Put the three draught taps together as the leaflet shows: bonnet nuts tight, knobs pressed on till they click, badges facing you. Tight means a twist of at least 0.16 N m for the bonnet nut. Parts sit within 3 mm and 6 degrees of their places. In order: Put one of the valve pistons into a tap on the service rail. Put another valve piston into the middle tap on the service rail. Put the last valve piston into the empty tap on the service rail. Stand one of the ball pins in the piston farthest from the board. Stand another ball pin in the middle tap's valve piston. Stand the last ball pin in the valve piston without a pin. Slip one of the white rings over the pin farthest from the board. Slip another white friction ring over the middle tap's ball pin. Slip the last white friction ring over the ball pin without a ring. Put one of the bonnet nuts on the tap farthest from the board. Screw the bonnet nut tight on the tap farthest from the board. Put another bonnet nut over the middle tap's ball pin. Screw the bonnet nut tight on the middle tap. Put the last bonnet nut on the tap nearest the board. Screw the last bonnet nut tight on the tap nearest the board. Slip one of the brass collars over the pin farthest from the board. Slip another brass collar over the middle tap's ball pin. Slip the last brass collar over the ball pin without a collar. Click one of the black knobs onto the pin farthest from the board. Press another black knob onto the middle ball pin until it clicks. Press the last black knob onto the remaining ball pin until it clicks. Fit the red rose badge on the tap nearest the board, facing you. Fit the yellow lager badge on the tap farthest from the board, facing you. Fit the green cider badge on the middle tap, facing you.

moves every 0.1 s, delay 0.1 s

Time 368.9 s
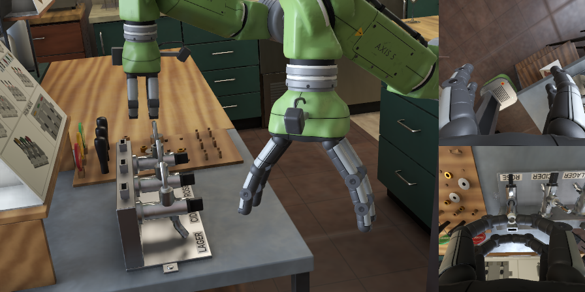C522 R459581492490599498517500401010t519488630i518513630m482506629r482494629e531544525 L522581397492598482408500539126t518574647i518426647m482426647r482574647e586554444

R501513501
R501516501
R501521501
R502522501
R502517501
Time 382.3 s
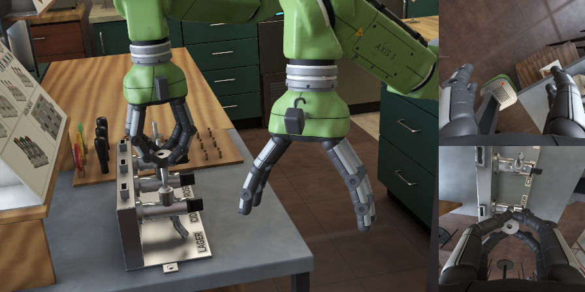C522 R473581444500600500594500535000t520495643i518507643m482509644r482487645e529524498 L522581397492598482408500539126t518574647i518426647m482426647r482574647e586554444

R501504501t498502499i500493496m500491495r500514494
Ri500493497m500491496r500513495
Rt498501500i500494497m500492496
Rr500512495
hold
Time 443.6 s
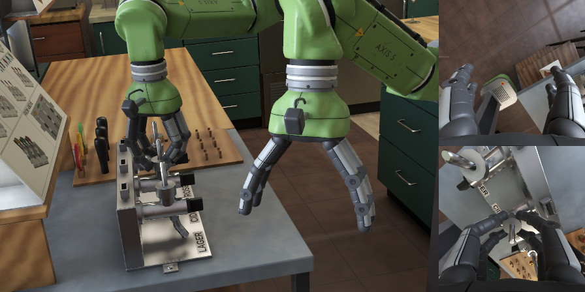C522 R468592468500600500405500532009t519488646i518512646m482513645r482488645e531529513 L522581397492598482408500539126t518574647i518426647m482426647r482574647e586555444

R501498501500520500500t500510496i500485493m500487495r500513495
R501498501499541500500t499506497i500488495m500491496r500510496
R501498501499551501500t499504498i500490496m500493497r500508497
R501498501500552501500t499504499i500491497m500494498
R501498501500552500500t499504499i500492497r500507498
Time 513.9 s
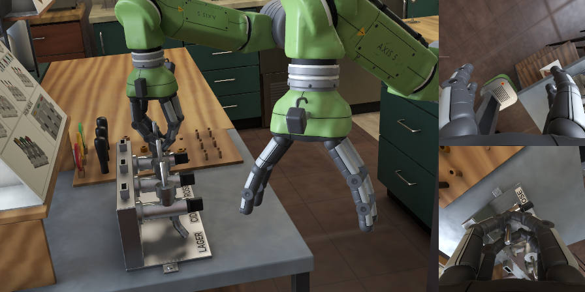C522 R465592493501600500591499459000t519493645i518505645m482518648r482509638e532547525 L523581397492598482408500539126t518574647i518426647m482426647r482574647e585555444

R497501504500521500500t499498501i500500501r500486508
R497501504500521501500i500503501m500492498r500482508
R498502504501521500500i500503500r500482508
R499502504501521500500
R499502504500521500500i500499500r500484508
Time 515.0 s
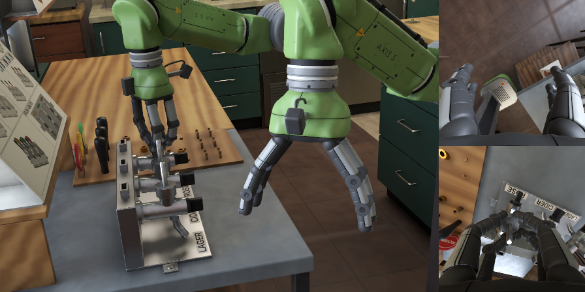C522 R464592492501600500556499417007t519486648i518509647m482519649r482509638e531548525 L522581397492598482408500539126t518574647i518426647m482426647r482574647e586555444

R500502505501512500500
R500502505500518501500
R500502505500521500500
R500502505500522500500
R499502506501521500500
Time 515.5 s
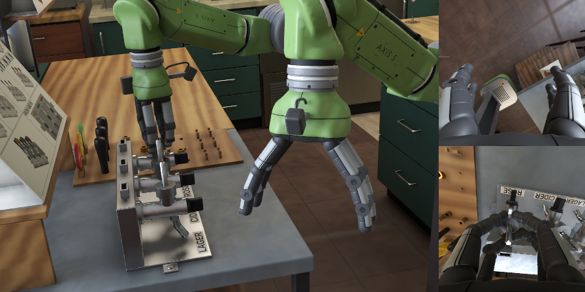C522 R464592492500600499527499404004t519487647i518507646m482519649r482510638e531549525 L522581397492598482408500539126t518574647i518426647m482426647r482574647e586555444

R499502506501521500500t500502499i500503500r500480509
R499501506501521500500
R499501507501521500500
R499501507500522500500t499502499i500498500r500482509
R501501506500521500500r500485509
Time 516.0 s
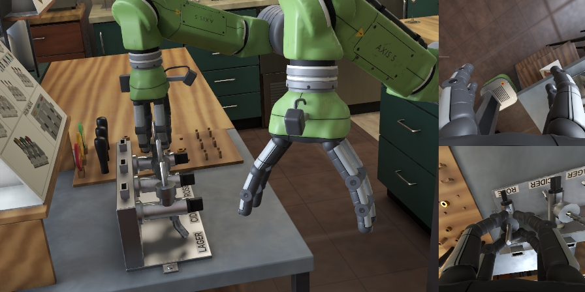C522 R464592492500600500488500401008t520487647i518510647m482518649r482509638e531549525 L522581397492598482408500539126t518574647i518426647m482426647r482574647e586555444

R502502505500521500500
R502502505500521500500t499504499r500484509
R502501505501521500500
R502501505501521500500
R502501506500522500500
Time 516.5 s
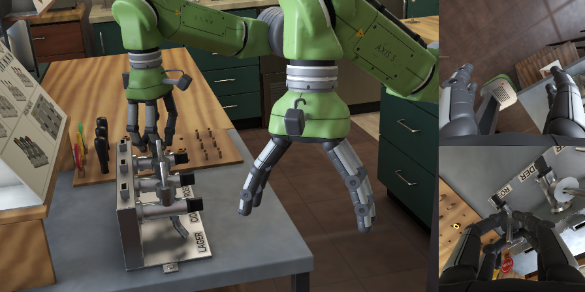C522 R463592492500600500451500413005t519487648i518508647m482520649r482511637e531550525 L522581397492598482408500539126t518574647i518426647m482426647r482574647e586555444

R503501506500522500500i500502500r500479509
R503501507500521500500
R503501507500521500500t500502499m500491497
R503500507500522499500i500498500r500484510
R504501505500522499500
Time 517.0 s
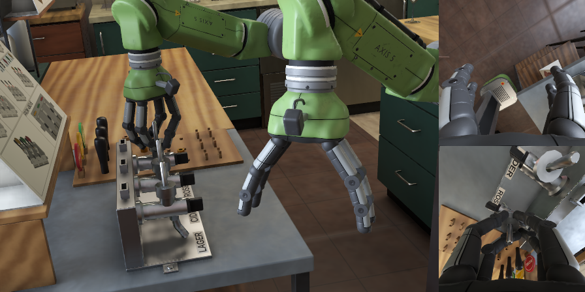C522 R463592493500600500420500439008t520487647i518511647m482518649r482509637e531550525 L522581397492598482408500539126t518574647i518426647m482426647r482574647e586555444

R504501504501521500500
R504501503501517500500
R504501503500509499500
R504501503500503499500
hold
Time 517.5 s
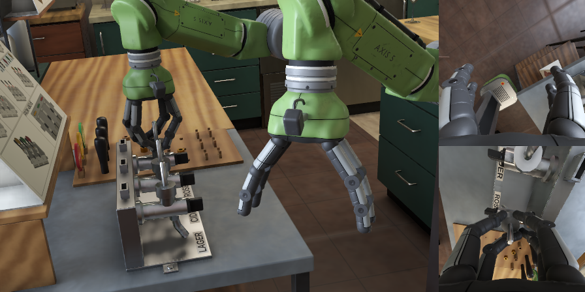C522 R463592493500600500408500460008t519485648i518509647m482520649r482511637e531551525 L522581397492598482408500539126t518574647i518426647m482426647r482574647e586555444

hold
R504501503500508500500
R504501503500516500500
R504501503500518499500
R505501504500519499500i500502499r500479509
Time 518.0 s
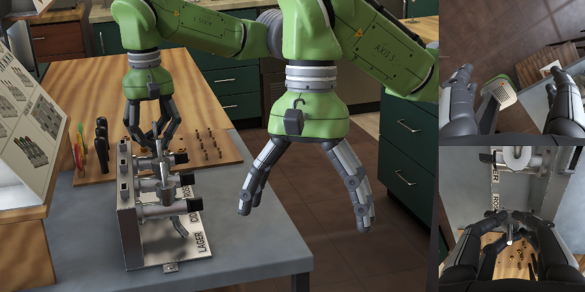C522 R463592492500600500403500477004t519487647i518507647m482520649r482511637e530551525 L522581397492598482408500539126t518574647i518426647m482426647r482574647e586555444

R505501504500519500500
R505501503500518500500
R505502502500519499500
R505502502500519499500i500496499r500486508
R504502501500518500500t499506498i500491498m500491497r500489507
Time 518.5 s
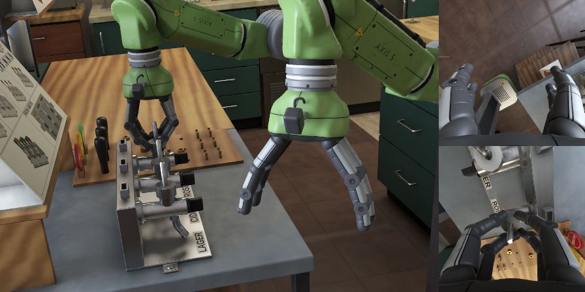C522 R463592493500600500401500513011t519485648i518512647m482517648r482508638e531551525 L522581397492598482408500539126t518574647i518426647m482426647r482574647e586555444

R504502501500518500500t499509497i500490497m500489496r500490507
R504502501500519499500
R504502501500518499500t499509497i500495498m500489496r500488507
R505501501500511499500t499508497i500497499m500490497r500485508
Rt499507498i500497499m500490497r500486508
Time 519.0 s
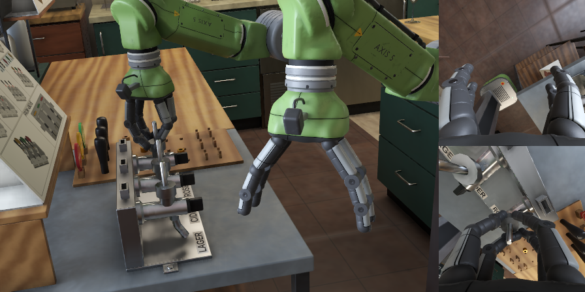C522 R463592493500600500409500542005t519486648i518507646m482519648r482510637e530551525 L522581397492598482408500539126t518574647i518426647m482426647r482574647e586555444

Ri500498499m500491497r500485508
Rt499505499i500499500
R503498501500500500500
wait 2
Rt499505498m500492498r500486508
hold
Rt499503498i500502500m500494498r500483508
Rt499498498i500508500m500498498r500477508
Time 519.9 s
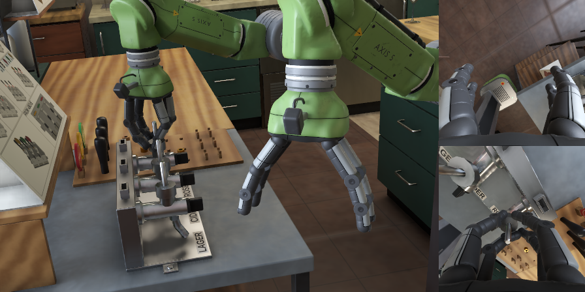C522 R462591493500600500410500543006t519486648i518507646m482518649r482509639e530551525 L522581397492598482408500539126t518574647i518426647m482426647r482574647e586555444

Rt499494498i500513500m500502498r500472508
Rt499494499i500512500m500503498r500470508
Rt499495499r500466509
Rm500502500r500462510
Rr500458510
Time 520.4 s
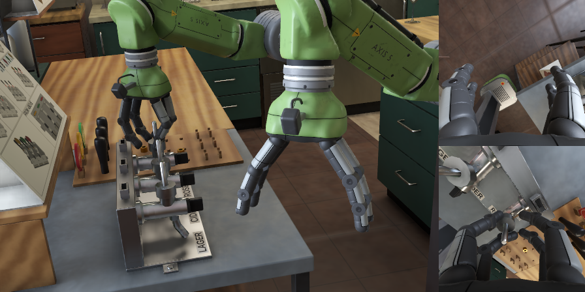C522 R461592494499600500410499543027t519478646i518521646m482521646r482502638e530551525 L521581397493598482408500539126t518574647i518426647m482426647r482574647e586555444

R509499498t498500500r500454510
Rr500455508
Rt499503499i500495499m500494498r500491503
Rt501511496i500483494m500482493r500532492
Rt501500500i500501500m500501500r500510499
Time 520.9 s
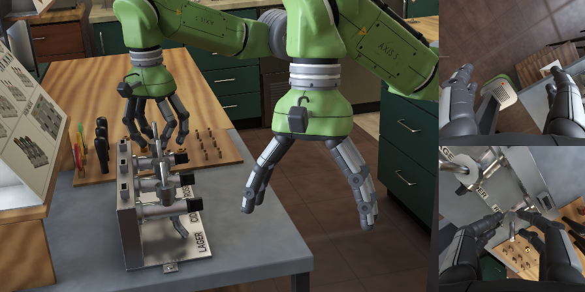C522 R463591493500600500409500543018t518481645i518515645m482514644r482474647e530551525 L523581397492598482408500539126t518574647i518426647m482426647r482574647e586555444

Rt500498502i500506502r500492500
Rt500497501i500503502m500503502r500498501
Rt500499501i500504501m500504501r500505500
R503497501r500507500
hold
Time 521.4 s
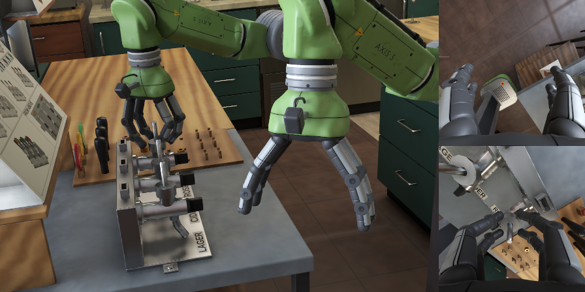C522 R463591493500600500409500542025t518479647i518520646m482520646r482478646e530551525 L522581397492598482408500539126t518574647i518426647m482426647r482574647e586555444

hold
hold
hold
R503501502500479500500
R505502501500459500500
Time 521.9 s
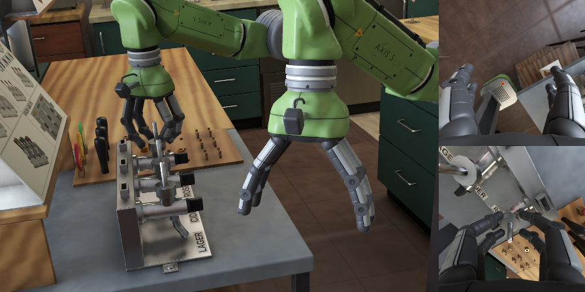C522 R463591494500600500405500530026t518479647i518521646m482521646r482479647e530551525 L522581397492598482408500539126t518574647i518426647m482426647r482574647e586555444

R504501501500453500500
R502499501500452500500
R501499501500452500500
R501500501500452500500
R500499501500452500500
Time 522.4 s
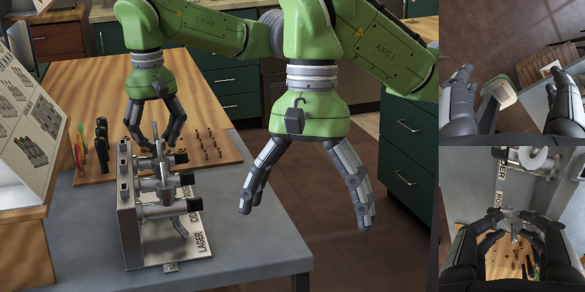C522 R464592494500600500413500451027t518479647i518521646m482521646r482479647e531551525 L522581397492598482408500539126t518574647i518426647m482426647r482574647e586555444

R501499501500453499500
R501499501500453500500
R501499501500452500500t500503500i500498500m500498500r500503500
R502499501500452500500t500506500i500496500m500496500r500505500
R501499500500456500500i500496500r500505500
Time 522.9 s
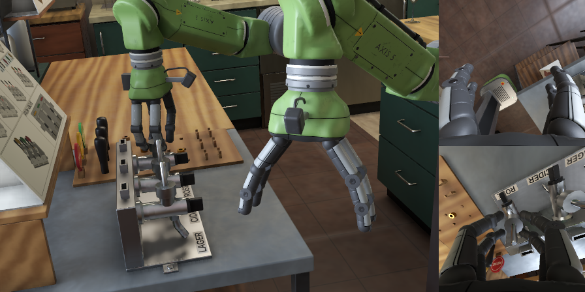C522 R464592494500600500495500400022t518482647i518519646m482519646r482481647e532549525 L522581397492598482408500539126t518574647i518426647m482426647r482574647e586555444

R501500501500472500500t500505500i500496500m500496500r500505500
Ri500496500m500502500r500504500
Rt500503499i500497499m500497499r500504499
R502499501t500510495i500486494m500484494r500515493
R502499501500502500500t500516491i500477488m500474488r500524487
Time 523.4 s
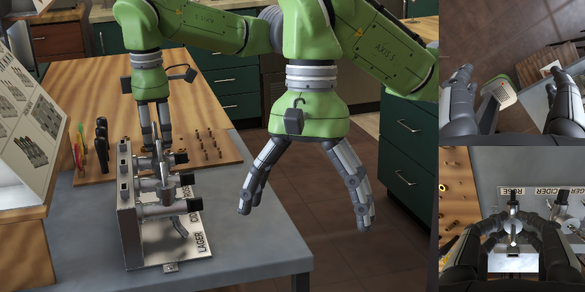C522 R464592494500600500519500402007t518490645i518512645m482517646r482487646e532549525 L522581397492598482408500539126t518574647i518426647m482426647r482574647e586555444

R502499501500509500500t500521488i500469482m500464480r500533480
R502498501500517500500t500522486i500466477m500461475r500537475
R502498502500521500500t499520488i500467478m500463476
R502499502500498500500i500467478m500463476
Rt498519488r500538475
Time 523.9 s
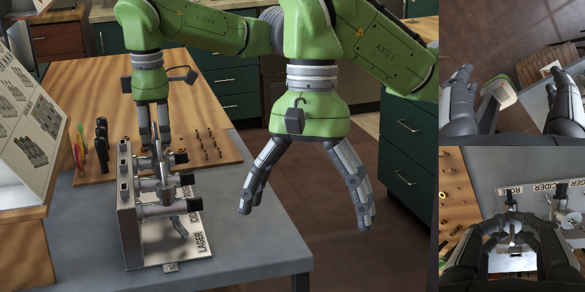C522 R464592493499600500517500401000t520497642i518509643m482511645r482489645e532549525 L522581397492598482408500539126t518574647i518426647m482426647r482574647e586555444

Rt498519488i500466477
R502499502
hold
R502499502500506499500t498518489i500468479m500465477r500536476
R502499502500510499500t498516490i500469481m500467479r500534478
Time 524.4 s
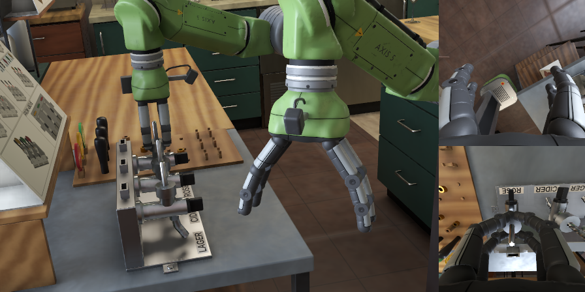C522 R464592493499600500516500401000t520497642i518508644m482511645r482490645e532549525 L522581397492598482408500539126t518574647i518426647m482426647r482574647e586555444

R502499502500514499500t498515491i500471483m500469481r500533480
R501499501500500500500t498515492i500472484m500470482r500532481
hold
hold
hold
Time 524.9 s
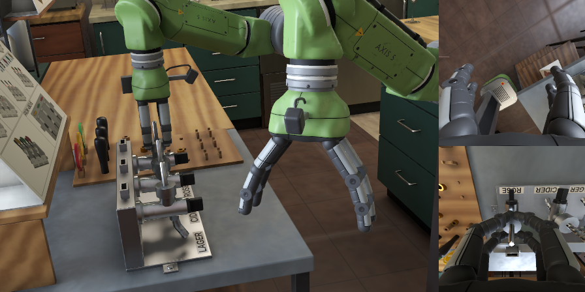C522 R464592493499600500518500402000t520497643i518508644m482510645r482490645e532549525 L522581397492598482408500539126t518574647i518426647m482426647r482574647e586555444

R501499502500503500500
Rm500470482
Rt499509495i500479489m500477488r500524487
Rt499494501i500497498m500495497r500506497
Rt499482503i500512502m500510501r500490501
Rt499481504i500515503m500513502r500487502
R502499501t498483503i500515503m500513502r500486502
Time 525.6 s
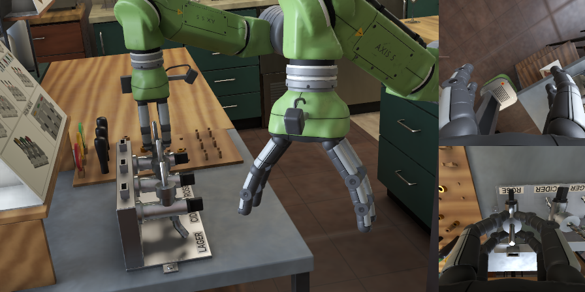C522 R464592493499600500516500401013t520485645i518514645m482515645r482486645e532549525 L522581397492598482408500539126t518574647i518426647m482426647r482574647e586555444

Rt499495501r500492501
Rt499500500i500502500m500502500r500498500
Ri500499500m500499500r500501500
hold
hold
Ri500499500
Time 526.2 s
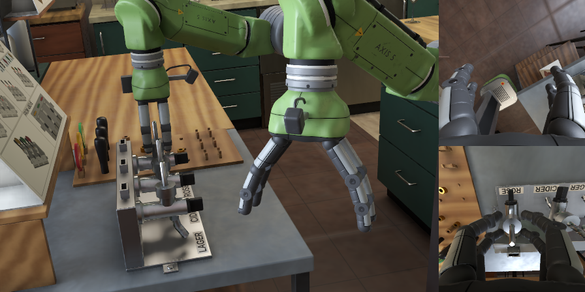C522 R464592493499600500515500401030t518477647i518523647m482523647r482477647e532549525 L522581397492598482408500539126t518574647i518426647m482426647r482574647e586555444

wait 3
R501500500
R500501500
R500500500
hold
hold
R501490501
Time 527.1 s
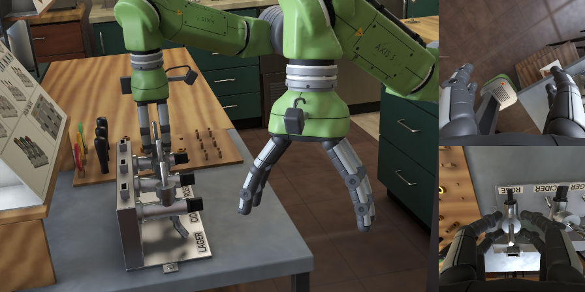C522 R464592493499600500515500401030t518477647i518523647m482523647r482477647e532549525 L522581397492598482408500539126t518574647i518426647m482426647r482574647e586555444

R501479501
R501467501
R502461503t500503500i500497500m500497500r500503500
R502468510500498501500t500506498i500491497m500491497r500509497
R503482521499496502500t500502500i500498500m500498500r500502500
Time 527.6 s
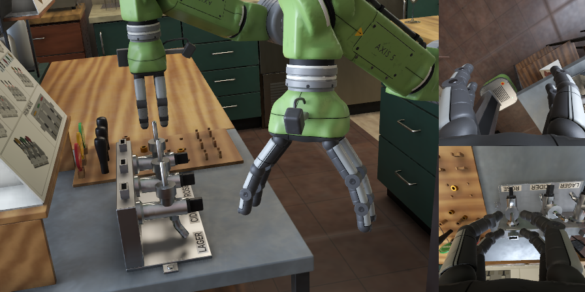C522 R464577494498600500516500401024t518480646i518519646m482520646r482480646e531542525 L522581397492598482408500539126t518574647i518426647m482426647r482574647e586555444

R503501532499494503500
R504517540499493504500
R504524543499492504500i500501500r500499500
R504525544499492504500
R505526543499492504500
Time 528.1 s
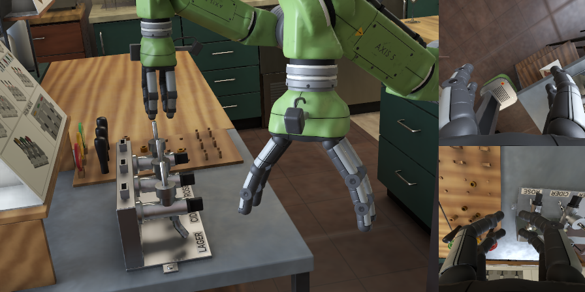C522 R465584515491599496530499404024t518480647i518520647m482520647r482480647e539553537 L522581397492598482408500539126t518574647i518426647m482426647r482574647e586555444

R505526543499492505500
R504526543499492505500
R504527542499492505500
R504530534499494504500
R503531524500496503500
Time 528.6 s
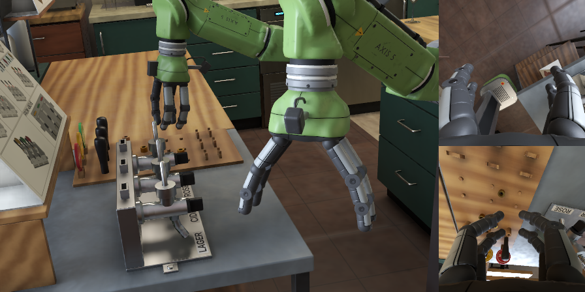C522 R466600537484598491543499410024t518480647i518520646m482520647r482480646e549563547 L522581397492598482408500539126t518574647i518426647m482426647r482574647e586555444

R502525513500498502500
R501517504500499501500
R501508501
R502502500
hold
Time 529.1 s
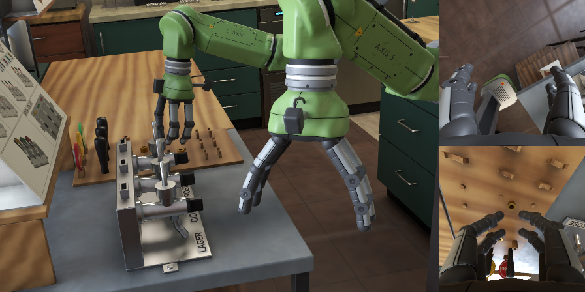C522 R466609540482598490545500411024t518480647i518520646m482520647r482480646e552565549 L522581397492598482408500539126t518574647i518426647m482426647r482574647e586555444

R501499500
R501501500
R501508500
R501515500
R500516500
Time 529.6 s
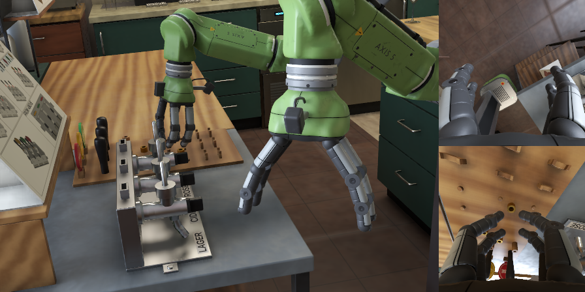C522 R466612540482598491545500411024t518480647i518520646m482520647r482480646e553566548 L522581397492598482408500539126t518574647i518426647m482426647r482574647e586555444

R501513501
R501507501
R502502500501500500500
hold
R501499500t500503500i500497500m500497500r500503500
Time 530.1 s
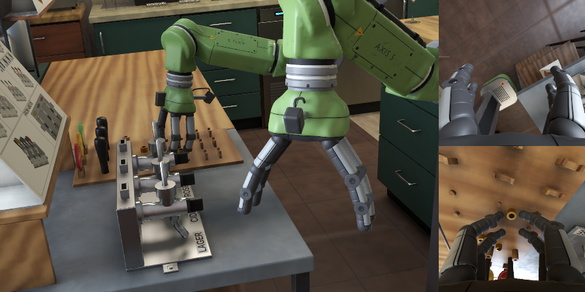C522 R466616540482598491545500411024t518480647i518520646m482520647r482480646e554567548 L522581397492598482408500539126t518574647i518426647m482426647r482574647e586555444

Rt500506500i500495500m500494500r500505500
hold
Rt500504500i500496500m500495500r500505500
Rt500504498i500495498m500494498r500505498
Rt500508497i500489496m500489496r500510496
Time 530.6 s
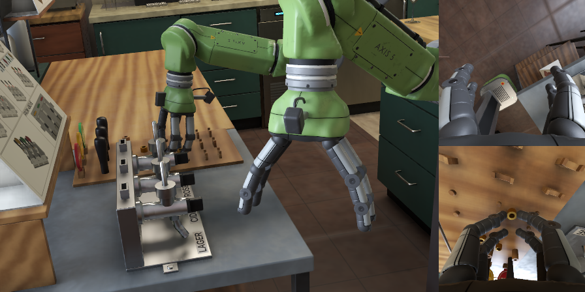C522 R466616540482598491545500411014t518486647i518515647m482513646r482487646e553567548 L522581397492598482408500539126t518574647i518426647m482426647r482574647e586555444

Rt500511495i500483493m500485493r500514494
hold
Rt500511495r500509496
Rt500511496r500508497
hold
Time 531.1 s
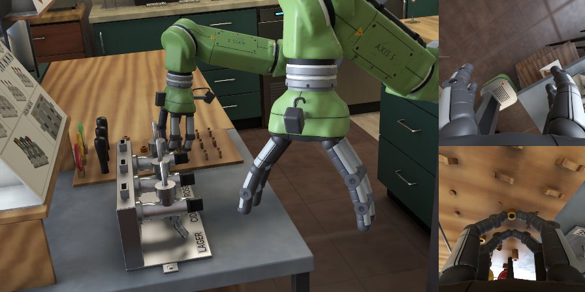C522 R466616540482598491545500411011t518487646i518514646m482505643r482494643e553567548 L522581397492598482408500539126t518574647i518426647m482426647r482574647e586555444

R501498500
R501490500t500510496i500485494m500493497r500507497
R501480500t500509496i500487495m500495498r500505498
R501467500t500508497i500489496m500497499r500504499
R501456499t500507497i500490496m500497499r500503499
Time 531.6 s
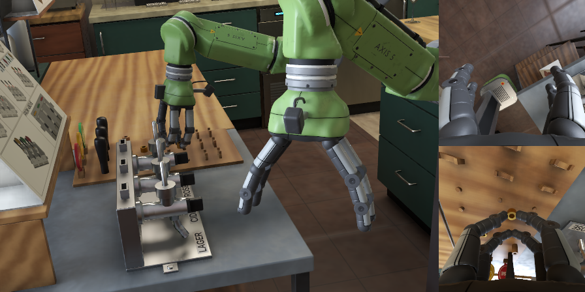C522 R466608540482598491545501411011t518487646i518514646m482506644r482493644e552565548 L522581397492598482408500539126t518574647i518426647m482426647r482574647e586555444

R501452494m500498499r500502499
R501452487t500506498i500491497m500499499r500501499
R500456476500502499500t500505499i500492498m500499500
R500463465500504499500t500505498i500492497r500501500
R501473457500504500500m500499500
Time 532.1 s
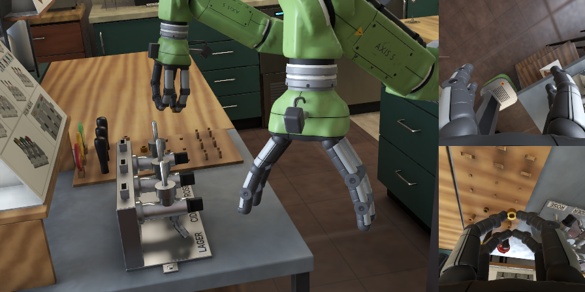C522 R466584530482598492543501409012t518486647i518514647m482507644r482493644e546558544 L522581397492598482408500539126t518574647i518426647m482426647r482574647e586555444

R501481452499504500500t500504498i500494498m500501500r500499501
R501485450499504500500t500503499i500496499m500502501r500498501
R501487450500504500500
R501488450500505500500t500504499i500495498m500501500r500499500e490488477
R502489450499505500500e490487476
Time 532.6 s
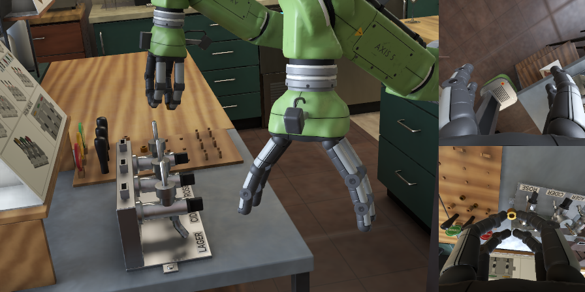C522 R467576503481598494535501406013t518486647i518514647m482508645r482491645e541552532 L522581397492598482408500539126t518574647i518426647m482426647r482574647e586555444

R502489451499504500500t500503499i500496498m500501500r500499500e490488475
R501489451499504500500e490487474
R501488450499504500500
R502488450499504500500t500504498i500494498m500499500r500501500
R501488451499504501500t500505498i500492498m500497499r500503499
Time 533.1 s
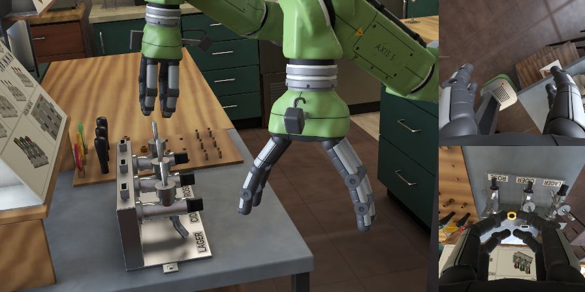C522 R468570475482598496527501404013t518486647i518515646m482509645r482490645e536544517 L522581397492598482408500539126t518574647i518426647m482426647r482574647e586555444

R501488451499504501500t500506498
R501488451499504501500i500491497m500497499r500503499
R501489452499504501500
R501498459499504500500t500504498i500493497m500501500r500499500
R501508467499503500500t500503499i500495498m500502501r500498501
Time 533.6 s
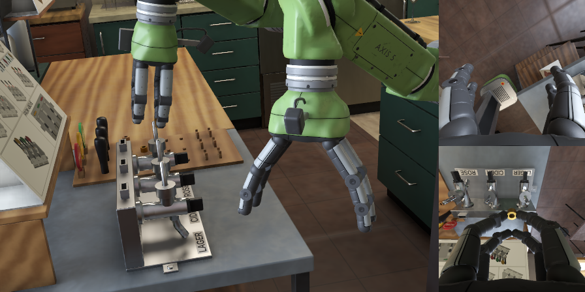C522 R468566448481598498518501402012t518487647i518514647m482507644r482492644e532532500 L522581397492598482408500539126t518574647i518426647m482426647r482574647e586555444

R501514482t500502499i500496499m500503501r500497501
R501514495t500504498i500495498m500501500r500499500
R501509502
R501502503499500501500t500505498i500493497m500498499r500502499
Rt500508498i500489496m500494498r500506498
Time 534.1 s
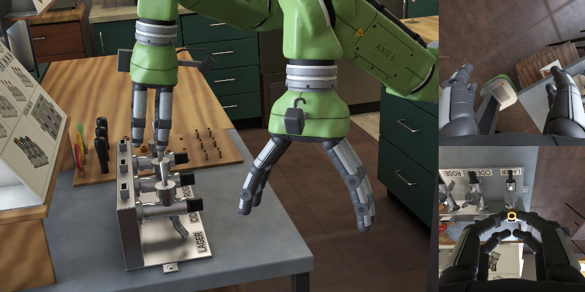C522 R468571443481598497517501402012t518486646i518514646m482508645r482491645e532531498 L522581397492598482408500539126t518574647i518426647m482426647r482574647e586555444

R501499501t500511496i500484494m500490496r500510496
R501500501
R501506502t500508496i500488495m500496498r500504498
R501512503t500506498i500491497m500499500r500501500
R501513503t500504498i500494497m500501500r500499500
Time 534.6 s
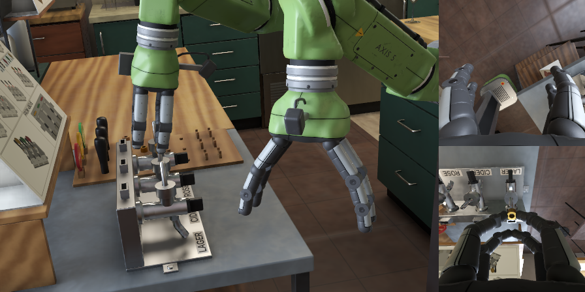C522 R468574443480598497517501402011t518487646i518514646m482506644r482493644e533533498 L522581397492598482408500539126t518574647i518426647m482426647r482574647e586555444

R501510502t500503499i500495498m500502501r500498501
R501509502t500503499i500496499m500503501r500497501
R501512501t500504498i500494498m500501500r500499500
R501517501t500505498m500499499r500501499
R501519501i500492497m500498499r500502499
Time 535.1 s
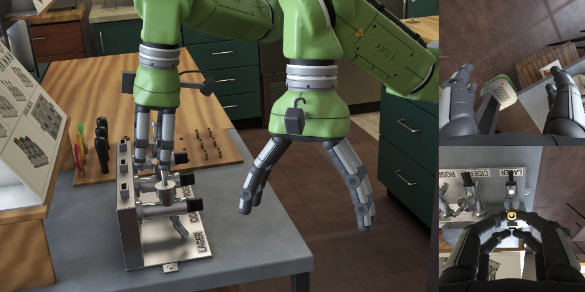C522 R468582443480598497517501402012t518487646i518514646m482508644r482491644e534536499 L522581397492598482408500539126t518574647i518426647m482426647r482574647e586555444

R501516501t500508497i500488496m500495498r500505498
R501511501t500507497i500490496
R501505502t500502499i500497499m500499500r500501500
R501501502t500499500i500501500m500502500r500498500
Rt500498500i500502500m500503500r500497500
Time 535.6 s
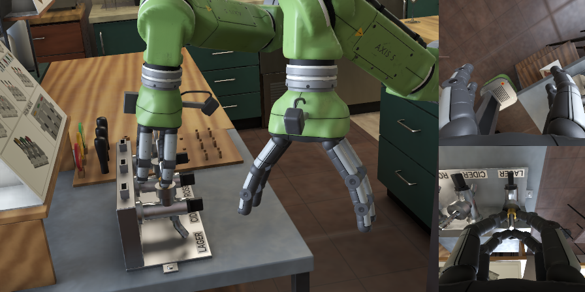C522 R468587443480598497517501402013t518486646i518515646m482507644r482492644e534537500 L522581397492598482408500539126t518574647i518426647m482426647r482574647e586555444

Rt500498500i500502500m500503500r500497500
Rt500498500i500503500m500504501r500496501
Rt500496500i500504500m500507501r500494501
Rm500508502r500493502
Rm500507502r500494502
